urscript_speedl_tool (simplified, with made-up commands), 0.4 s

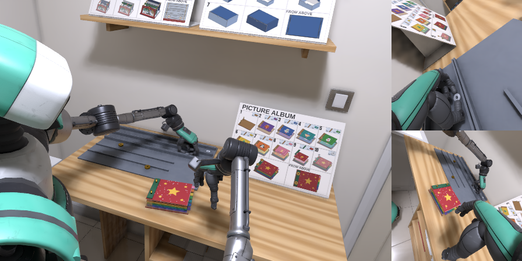R 69 512 615, 0 100 -2, -39 2 92, 86, tips 16 -4 124, 24 97 126, 6 97 125, -10 41 66, -21 39 60. L 13 677 1071, -1 100 1, -97 -1 22, 7, tips 17 -31 106, 18 -61 108, 6 -44 74, -10 -40 67, -21 -39 60. Base. Camera 679, 3 45 89, 100 -8 0

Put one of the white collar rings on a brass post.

right: speedl(in_tool([0.000, 0.000, 0.000, 0.00, 0.00, 0.00]), a=5)
right: rq_move(28)
right: set_thumb([0.000, 0.000, 0.000])
right: set_index([0.000, 0.000, 0.000])
right: set_middle([0.000, 0.000, 0.000])
right: set_ring([0.000, 0.000, 0.000])
right: set_little([0.000, 0.000, 0.000])
left: speedl(in_tool([0.000, 0.000, 0.000, 0.00, 0.00, 0.00]), a=5)
left: rq_move(249)
left: set_thumb([0.002, -0.005, -0.004])
left: set_index([0.004, 0.005, -0.004])
left: set_middle([0.000, 0.000, -0.004])
left: set_ring([0.000, -0.002, -0.004])
left: set_little([-0.001, -0.001, -0.004])
set_base([0.000, 0.000, 0.000])
